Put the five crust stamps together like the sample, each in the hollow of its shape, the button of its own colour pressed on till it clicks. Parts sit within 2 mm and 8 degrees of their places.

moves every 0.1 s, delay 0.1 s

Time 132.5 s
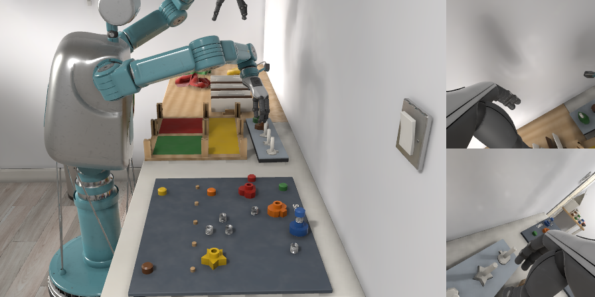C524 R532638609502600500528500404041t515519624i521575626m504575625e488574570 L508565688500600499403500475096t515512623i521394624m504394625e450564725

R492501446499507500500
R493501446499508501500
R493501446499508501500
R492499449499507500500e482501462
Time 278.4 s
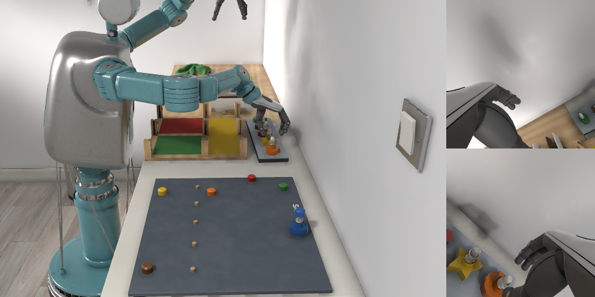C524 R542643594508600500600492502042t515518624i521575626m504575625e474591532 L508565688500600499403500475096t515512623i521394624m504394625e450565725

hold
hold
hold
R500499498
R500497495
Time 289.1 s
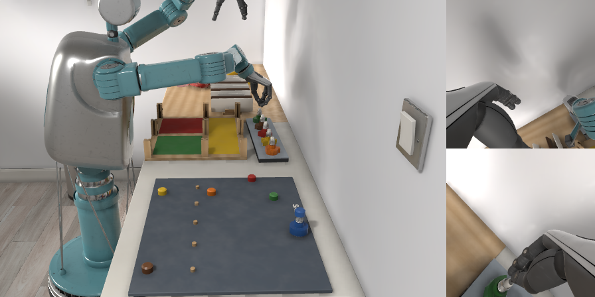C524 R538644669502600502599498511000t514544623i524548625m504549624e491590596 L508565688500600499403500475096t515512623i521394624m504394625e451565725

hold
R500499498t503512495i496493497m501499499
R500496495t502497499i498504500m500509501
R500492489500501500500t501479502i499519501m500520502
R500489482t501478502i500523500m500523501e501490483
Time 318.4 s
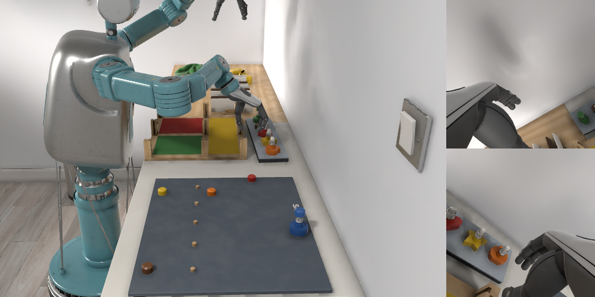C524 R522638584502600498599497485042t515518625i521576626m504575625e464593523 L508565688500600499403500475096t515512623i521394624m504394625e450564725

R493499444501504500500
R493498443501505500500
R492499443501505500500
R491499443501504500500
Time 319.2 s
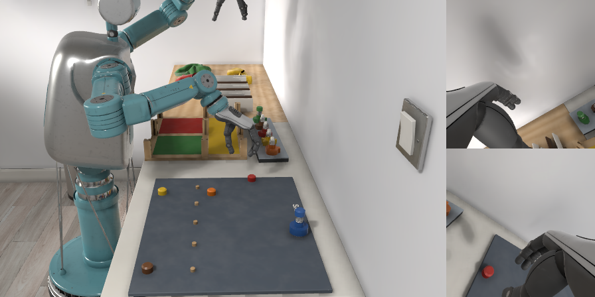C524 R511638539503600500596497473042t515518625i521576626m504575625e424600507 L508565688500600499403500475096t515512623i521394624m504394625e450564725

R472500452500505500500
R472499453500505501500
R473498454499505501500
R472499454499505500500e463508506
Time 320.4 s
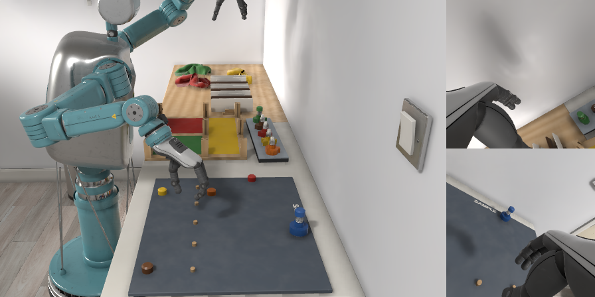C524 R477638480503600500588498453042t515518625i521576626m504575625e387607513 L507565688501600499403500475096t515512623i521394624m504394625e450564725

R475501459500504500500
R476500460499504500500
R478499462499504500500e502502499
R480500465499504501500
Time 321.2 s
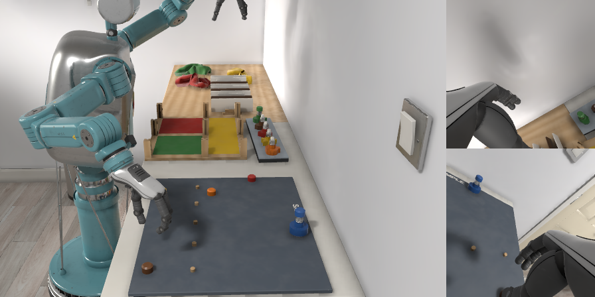C524 R461642451503600500584498445042t515518625i521576626m504575625e388608513 L508565688500600499403500475096t515512623i521394624m504394625e450564725

R496519484500501500500
R496518487
R497517491
R499516494
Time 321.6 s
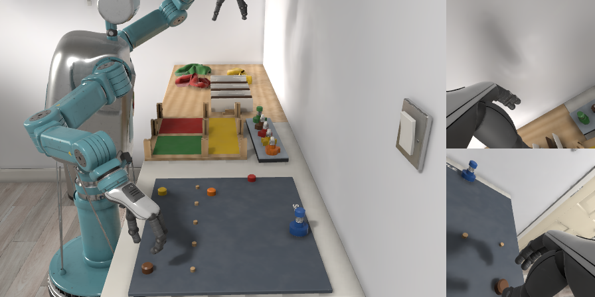C524 R460649446503600500583498445042t515518625i521576626m504575625e391610512 L508565688500600499403500475096t515512623i521394624m504394625e450564725

R500515497
R500513499
R499511500500501500500
R499509500
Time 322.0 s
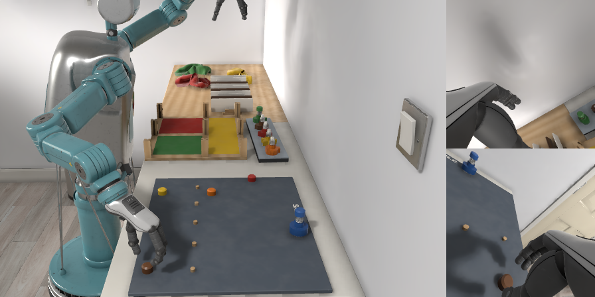C524 R459655445502600500583498444042t515518625i521576626m504575625e392612512 L508565688500600499403500475096t515512623i521394624m504394625e450564725

R500506500
R500503499
hold
R500501500
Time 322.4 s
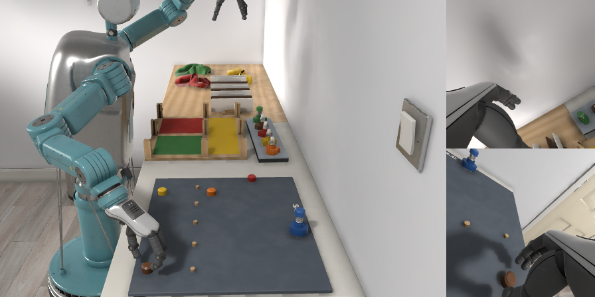C524 R459657445503600500583498444042t515518625i521576626m504575625e392613513 L508565688500600499403500475096t515512623i521394624m504394625e450564725

hold
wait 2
R500501500
R500503500
R499505500
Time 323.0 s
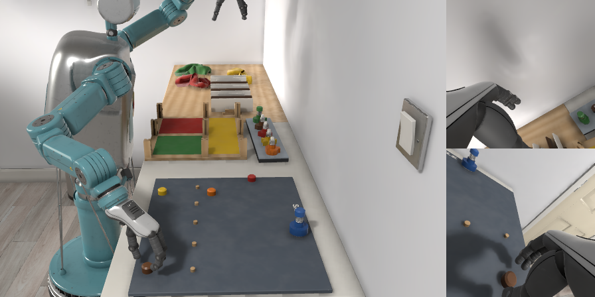C524 R459657445503600500583498444042t515518625i521576626m504575625e392613513 L508565688500600499403500475096t515512623i521394624m504394625e450564725

R499507500
R500508500
R501508500
R500506499
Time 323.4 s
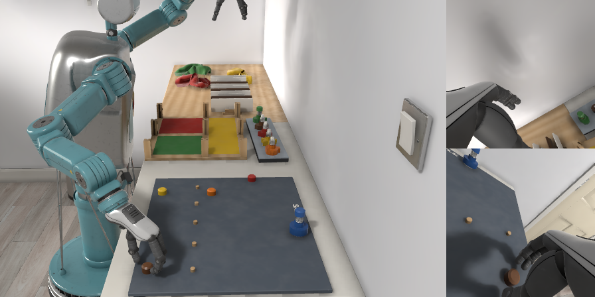C524 R459660445503600500583498444042t515518625i521576626m504575625e392615513 L508565688500600499403500475096t515512623i521394624m504394625e450564725

R499504499
hold
hold
R500501500t500506500i500494500m500495501
Rt500512500i500488500m500489501
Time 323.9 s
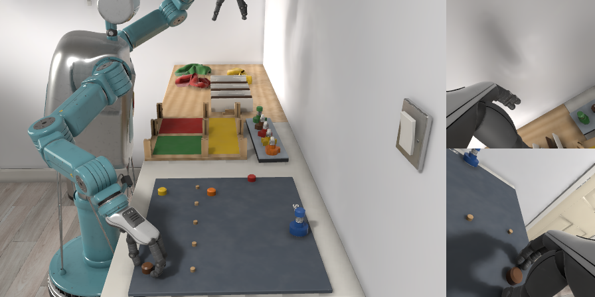C524 R459661445503600500583498444042t515518625i521576626m504575625e392615513 L508565688500600499403500475096t515512623i521394624m504394625e450564725

Rt500513500i500488500m500488500
R500501500t500504499i500497499m500499499
Rt501508498i500494499m500497499
Rt501511497i500492498m500497499
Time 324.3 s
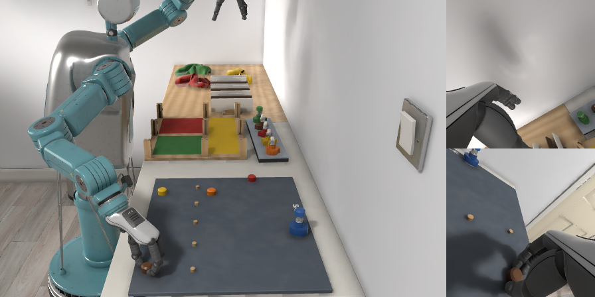C524 R459661445502600500583498444023t515528624i521566625m504566625e392615513 L508565688500600499403500475096t515512623i521394624m504394625e450564725

R500501500
Rt501508498i500494498m500498499
hold
hold
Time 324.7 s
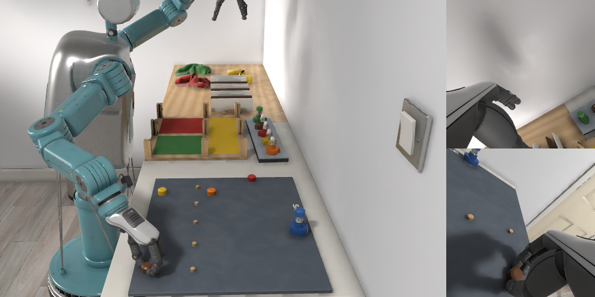C524 R459662445503600500583498444019t515530624i521564625m504564625e392615513 L508565688500600499403500475096t515512623i521394624m504394625e450564725

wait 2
R500500500
Rt501506499m500499500
R500499500
hold
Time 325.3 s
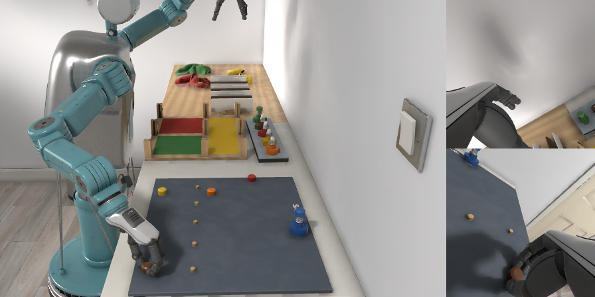C524 R459662445502600500583498444019t515530624i521564625m504564625e392615513 L508565688500600499403500475096t515512623i521394624m504394625e450564725

R500498500i499495499
R501495500
R500488500
R500482501t501506499
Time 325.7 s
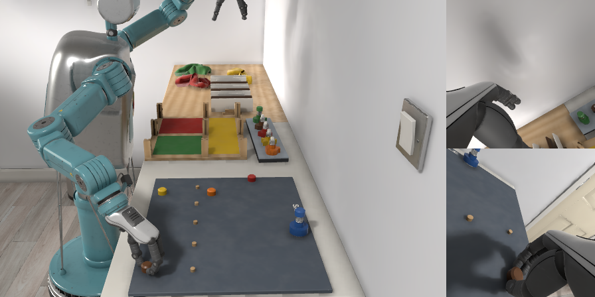C524 R459660445503600500583498444019t515530624i521564625m504564625e392614513 L508565688500600499403500475096t515512623i521394624m504394625e450564725

R501476502
R504471505e499492499
R508466513500499500500
R513465523500498500500
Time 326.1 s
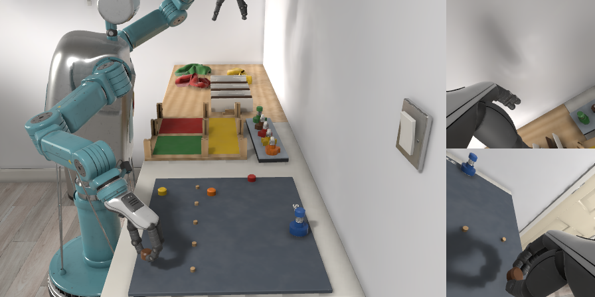C524 R460649446503600500583498444019t515530624i521564625m504564625e391610512 L508565688500600499403500475096t515512623i521394624m504394625e451565725

R517471532500497500500
R520481539500497500500
R522491544500496500500t501507498i500494498
R524497547501495500500
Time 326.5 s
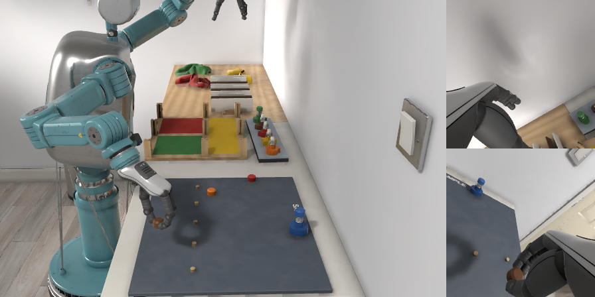C524 R467639460502600499585497448019t515530624i521564625m504564625e387607513 L508565688500600499403500475096t515512623i521394624m504394625e450564725

R526499548501495500500e500501500
R528500548501495500500
R528501547500495500500
R528503547500495500500e512499495
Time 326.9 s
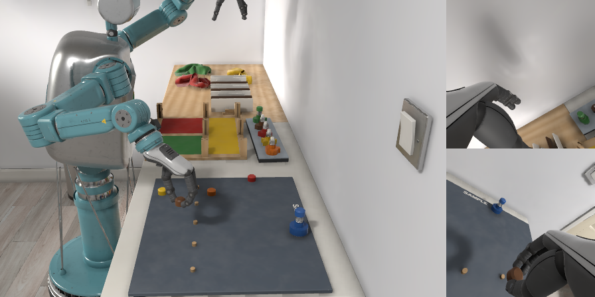C524 R478638480502600499589498454019t515530624i521564625m504564625e388606512 L508565688500600499403500475096t515512623i521394624m504394625e450564725

R528503548501495500500
R528502548501495500500
R526500547500495500500e522497493
R525498547500495500500
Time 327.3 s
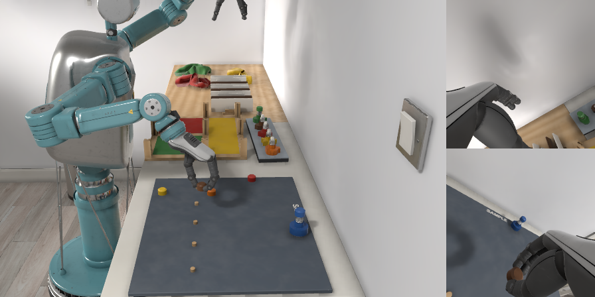C524 R490639500502600500592498460019t515530624i521564625m504564625e396605510 L508565688501600499403500475096t515512623i521394624m504394625e450564725

R526497546501495500500
R527498546501495500500
R527499547501495500500
R527499547500495499500e539496496
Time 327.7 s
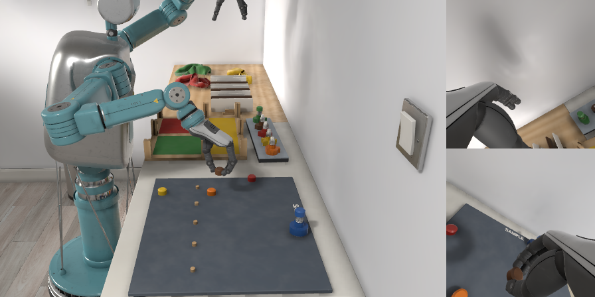C524 R501638520502600500594498466019t515530624i521564625m504564625e409602507 L508565688500600499403500475096t515512623i521394624m504394625e450564725

R527499549500495499500
R528499550500495499500
R527501549500495500500
R525500546500495500500
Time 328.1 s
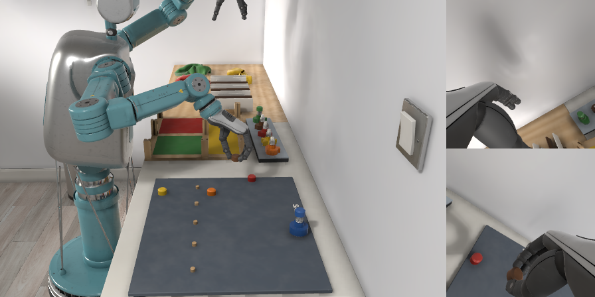C524 R512638540503600500596497473019t515530624i521564625m504564625e429598507 L508565688501600499403500475096t515512623i521394624m504394625e450564725

R519500548501496500500
R513499551501496500500
R511499553500495500500
R511499554500495500500
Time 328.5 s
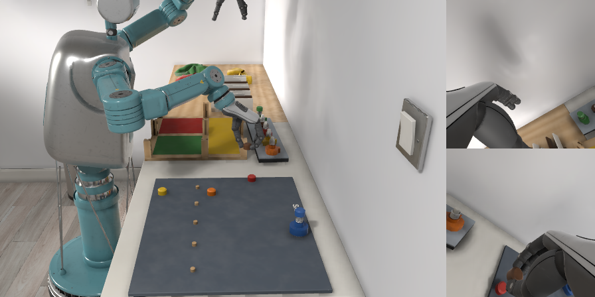C524 R520638561502600501598498479019t515530624i521564625m504564625e447595513 L508565688500600499403500475096t515512623i521394624m504394625e450564725

R510500555500495500500
R509501555500495500500
R509501554500495500500e541493530
R509500552500495500500
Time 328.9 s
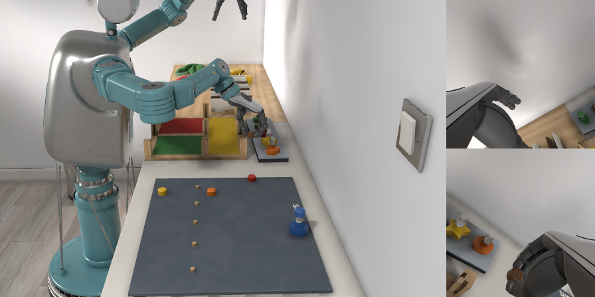C524 R524638583502600501599498486019t515530624i521564625m504564625e465593524 L508565688501600499403500475096t515512623i521394624m504394625e450564725

R510499550500495499500
R510499550501496499500
R510501549501496500500
R512502547500496500500e526495539
